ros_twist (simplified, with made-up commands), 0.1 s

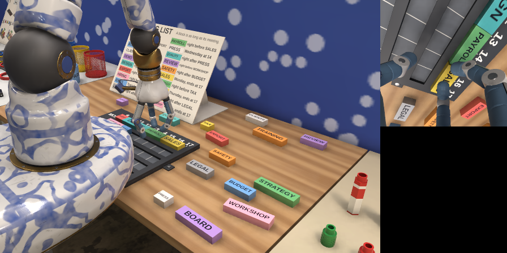R 396 100 70, 9 0 -100, 100 0 9, 41, tips 0 -47 147, 17 10 147, -17 9 146. Base. Camera -199 -583 514, 66 61 -44, 68 -73 1

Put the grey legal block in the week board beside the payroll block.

twist: {linear: {x: 0.007, y: -0.210, z: 0.001}, angular: {x: 0.02, y: -0.04, z: 0.01}}
gripper: {position: 0.040}
thumb: {thumb_x: 0.000, thumb_y: 0.000, thumb_z: 0.000}
index: {index_x: 0.000, index_y: 0.000, index_z: 0.000}
middle: {middle_x: 0.000, middle_y: 0.000, middle_z: 0.000}
cmd_vel: {linear: {x: 0.000, y: 0.000}, angular: {z: 0.00}}
